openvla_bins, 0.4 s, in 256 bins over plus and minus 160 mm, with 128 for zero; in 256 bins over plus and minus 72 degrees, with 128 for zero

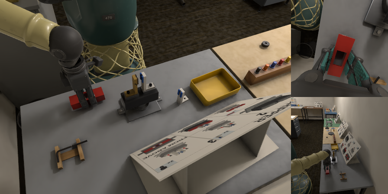R -203 -1 699, 0 58 82, 39 75 -53, 37. Camera 601, 0 -58 -81

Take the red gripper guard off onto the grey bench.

128 131 132 128 128 128 1
